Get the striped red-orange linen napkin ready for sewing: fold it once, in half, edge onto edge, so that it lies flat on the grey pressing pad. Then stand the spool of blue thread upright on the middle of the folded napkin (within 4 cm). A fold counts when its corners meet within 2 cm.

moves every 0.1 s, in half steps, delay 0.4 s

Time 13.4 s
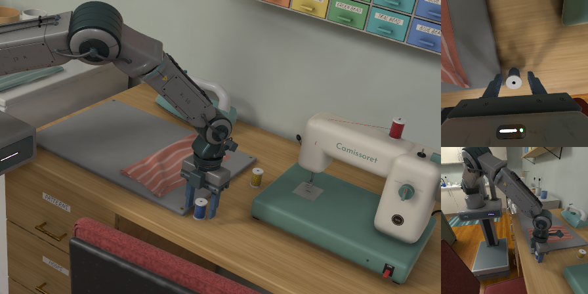C527 R517708572500600500582500442057e454594546

R498496501
R497478503500500500493
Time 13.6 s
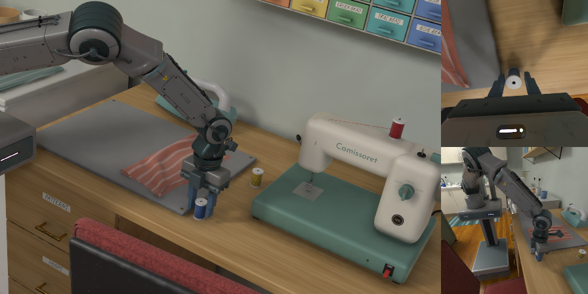C527 R517708572500600500582500442029e454594546

R497456510500500500504
R492438527e484462504
R484434550
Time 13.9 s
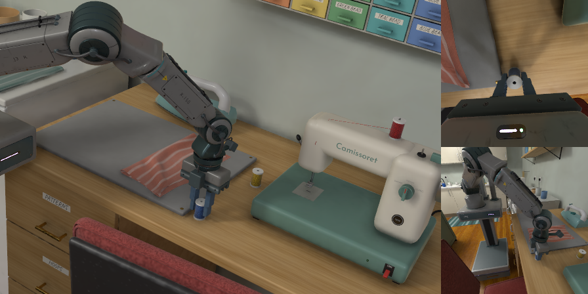C527 R517708572500600500582500442029e454594546

R477456574
R470484596
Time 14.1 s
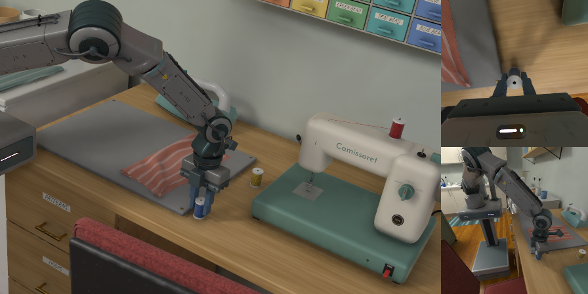C527 R516705573500600500582500442029e452590546

R467500604
R467500604
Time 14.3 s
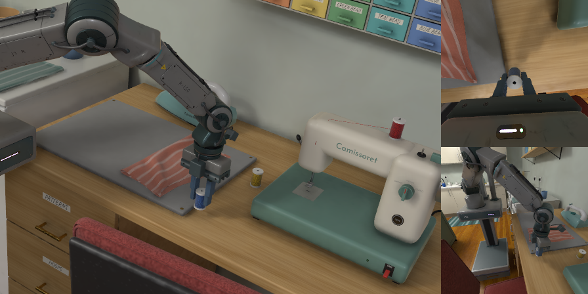C527 R516699575500600500582500442029e451588546

R467500604
R469504604
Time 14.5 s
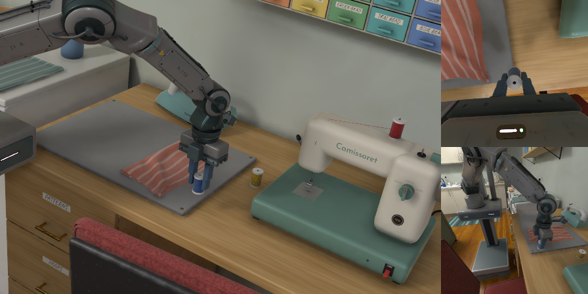C527 R513694585500600500582500442029e449584553

R468510602
R471516592
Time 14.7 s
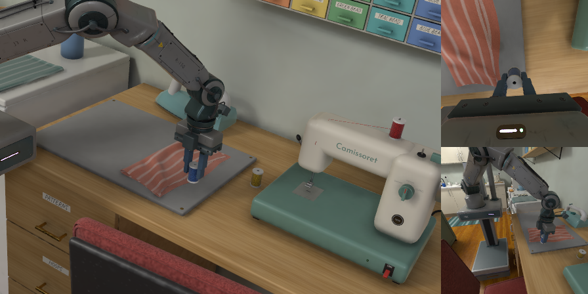C527 R510694594500600500582500442029e449584557

R480532562
R490544532
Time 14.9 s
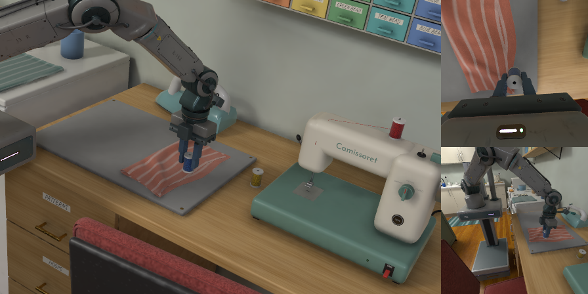C527 R506694606500600500582500442029e448584564

R496538510
R499524503
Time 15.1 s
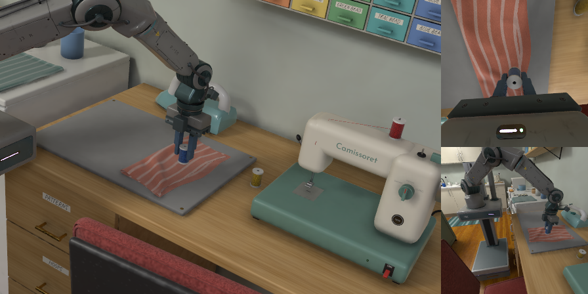C527 R503695617500600500582500442029e448585571

R500512500
R502506499
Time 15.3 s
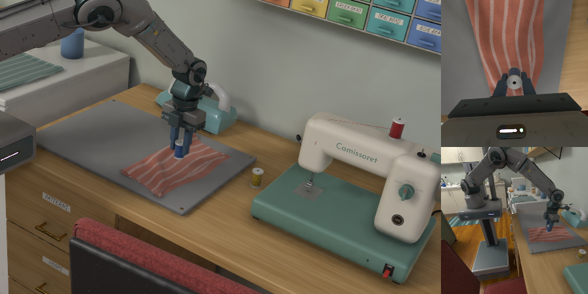C527 R500698625500600500582500442029e448588576

hold
hold
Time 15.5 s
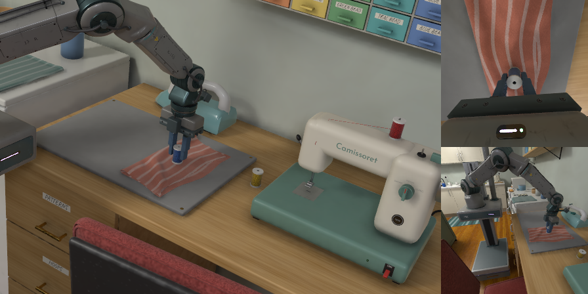C527 R500703626500600500582500442029e449591578

hold
R500498500500500500521
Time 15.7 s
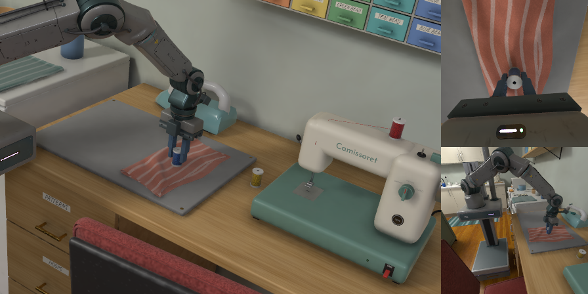C527 R500704626500600500582500442029e449592578

hold
hold
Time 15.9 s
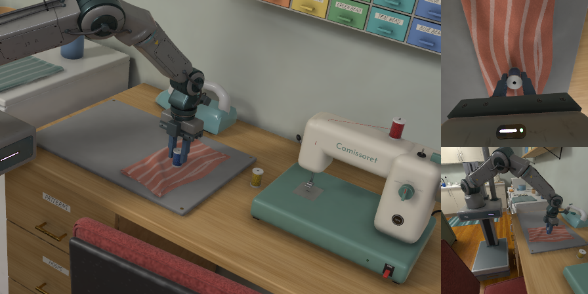C527 R500704626500600500582500442029e449593578

hold
R499490498500500500508
R499472498
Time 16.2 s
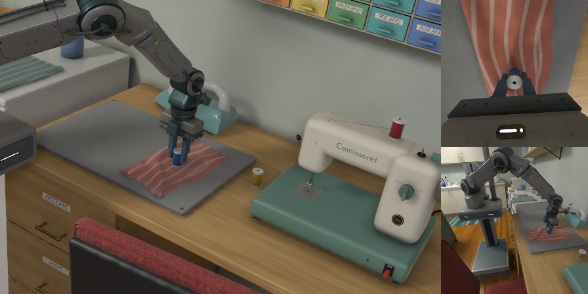C527 R500704626500600500582500442044e449593578

R497448499500500500514
R492428497
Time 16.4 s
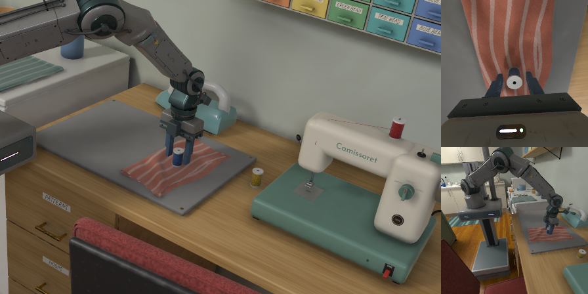C527 R500704626500600500582500442050e449592578

R483418490500500500508
R469414482
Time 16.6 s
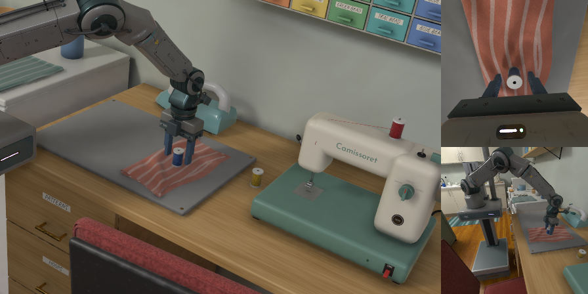C527 R500703626500600500582500442058e448591578

R464416480500500500507
R464424480
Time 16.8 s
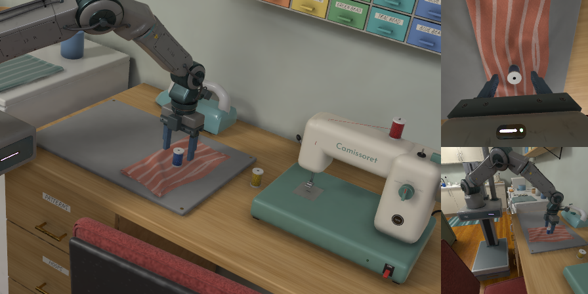C527 R500698626500600500582500442072e448589577

R469438482500500500503
R478456488
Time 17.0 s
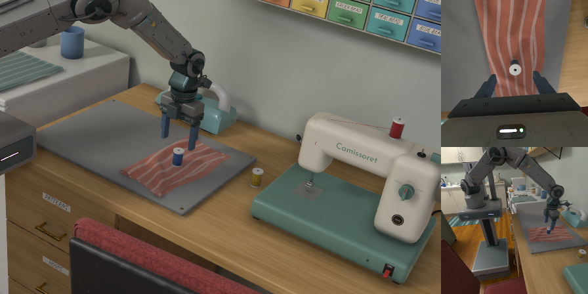C527 R498689625500600500582500442080e445582575

R486474493
R494488496499500503500
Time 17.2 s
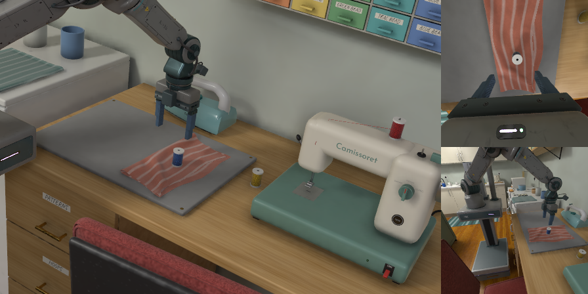C527 R494680623500600500582500442087e440574572

hold
hold
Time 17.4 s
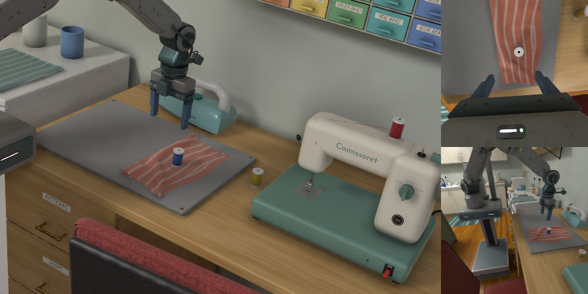C527 R491673621501600500582500442090e436567570

hold
hold
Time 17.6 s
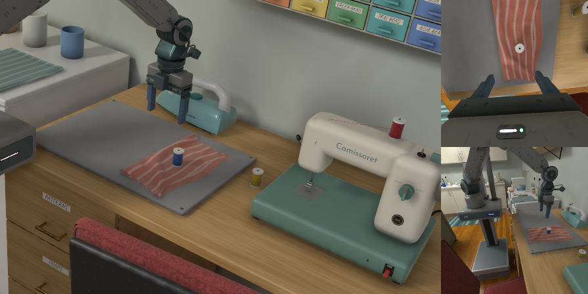C527 R489670620501600500582500442090e435565568

hold
hold
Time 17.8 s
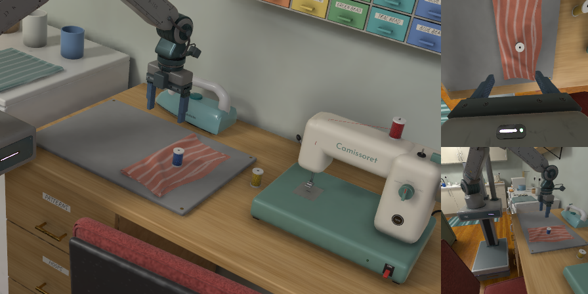C527 R489669620500600500582500442090e434565568

hold
hold
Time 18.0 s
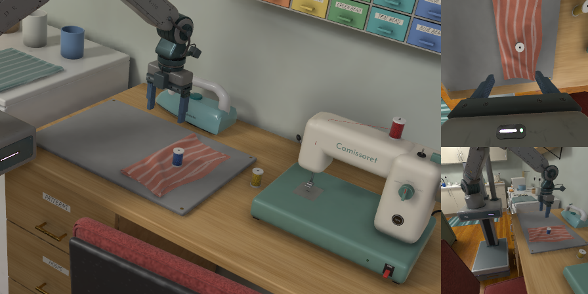C527 R489669620500600500582500442090e435565568

hold
hold
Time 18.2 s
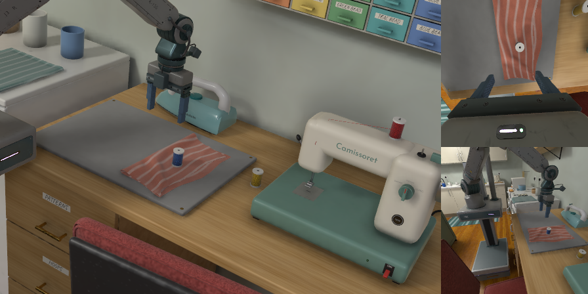C527 R489669620500600500582500442090e435565568

hold
hold
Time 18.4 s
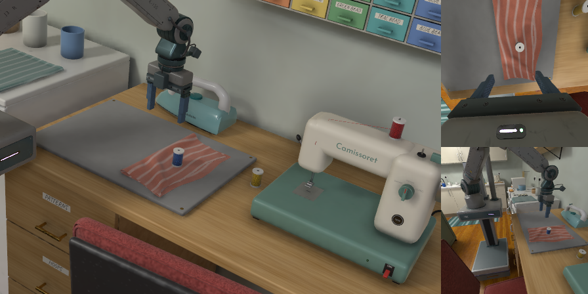C527 R489669620500600500582500442090e435565568

hold
hold
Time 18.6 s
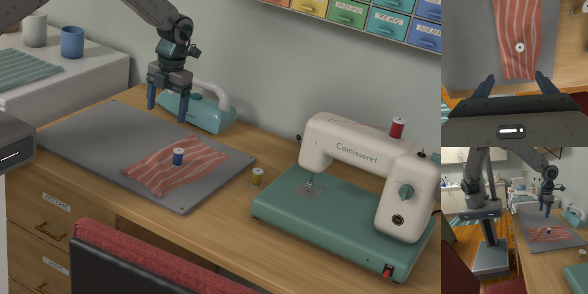C527 R489669620500600500582500442090e435565568

done
